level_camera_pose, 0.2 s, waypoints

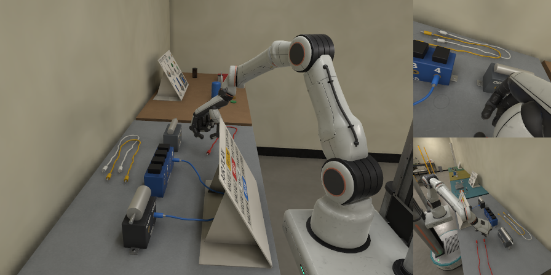R 20 560 1236, 7 97 -23, -90 16 41, 13, tips 24 42 154, 25 91 157, 9 61 105, -14 57 94, -30 56 85. Base. Camera 1509, 1 41 91, 100 -3 0
R505640559507597477410516541013t500500500i500500500m500500500r500500500l500500500 B500500500

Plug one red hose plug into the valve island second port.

R510650571498598482404503526014m499501500
